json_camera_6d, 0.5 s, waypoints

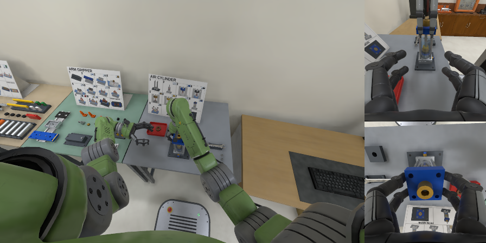R -18 92 741, 0 58 81, -99 -12 9, 62, tips 18 -39 146, 18 39 146, -18 39 146, -18 -39 146. L -193 79 770, 96 26 13, -14 80 -58, 72, tips 18 44 147, 18 -44 147, -18 -43 147, -18 44 146. Base. Camera 831, 0 -59 -81
{"right": {"position": [-0.018, 0.092, 0.741], "rotation": [-0.148, 0.802, -0.579, -0.989, -0.122, 0.085], "gripper": 0.062, "thumb": [0.018, -0.039, 0.146], "index": [0.018, 0.039, 0.146], "middle": [-0.018, 0.039, 0.146], "ring": [-0.018, -0.039, 0.146]}, "left": {"position": [-0.193, 0.079, 0.770], "rotation": [0.255, -0.536, -0.805, -0.144, 0.802, -0.579], "gripper": 0.072, "thumb": [0.018, 0.044, 0.147], "index": [0.018, -0.044, 0.147], "middle": [-0.018, -0.043, 0.147], "ring": [-0.018, 0.044, 0.146]}, "base": [0.000, 0.000, 0.000]}

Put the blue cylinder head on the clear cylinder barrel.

{"right": {"position": [-0.018, 0.095, 0.745], "rotation": [-0.148, 0.802, -0.579, -0.989, -0.122, 0.085], "gripper": 0.047, "thumb": [0.018, -0.020, 0.142], "index": [0.018, 0.011, 0.139], "middle": [-0.018, 0.011, 0.139], "ring": [-0.018, -0.010, 0.139]}, "left": {"position": [-0.193, 0.079, 0.770], "rotation": [0.255, -0.536, -0.805, -0.144, 0.802, -0.579], "gripper": 0.072, "thumb": [0.018, 0.044, 0.147], "index": [0.018, -0.044, 0.147], "middle": [-0.018, -0.044, 0.147], "ring": [-0.018, 0.044, 0.147]}, "base": [0.000, 0.000, 0.000]}
